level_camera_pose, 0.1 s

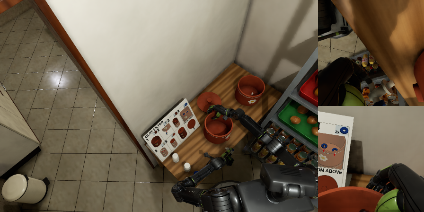R 198 1496 703, -53 85 -7, -45 -21 87, 37, tips 15 20 124, 21 72 125, 4 72 125, -12 73 122, -28 74 109. L 312 1573 440, 67 21 71, -7 -94 34, 30, tips 13 -16 124, 14 -76 125, 6 -45 63, -11 -43 56, -22 -42 51. Base. Camera 1645, -11 88 47, 99 13 0
R549874426447585493455479587037t500500500i500500500m500500500r500500500l500500500 L578893360567521571493406534030t500500500i500500500m500500500r500500500l500500500 B500500500

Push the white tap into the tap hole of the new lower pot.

R549874426447585493455479587031t500503500i500496500m500495500r500495500l500495500 L584893362573512567496403522014t503463489i506535488l501500500
